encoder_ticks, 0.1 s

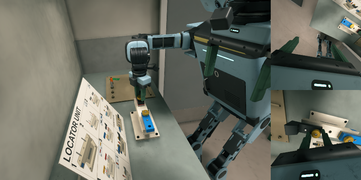R joints 112 28 -84 101 -91 96 -122, 485 -105 982, 0 -2 -100, -24 97 -2, 36. L joints 149 51 -89 97 118 -115 52, 431 292 1239, 0 0 -100, 0 -100 0, 110. Torso joints 433. Base. Camera 721 501 1407, -28 -81 -51, -93 36 -5
3327,2371,1087,3194,1016,3138,661,36,3747,2626,1040,3147,3389,736,2645,110,433,0,0,2048

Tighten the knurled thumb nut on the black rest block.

3324,2371,1091,3193,1015,3140,321,36,3747,2627,1040,3147,3389,736,2645,110,433,0,0,2048
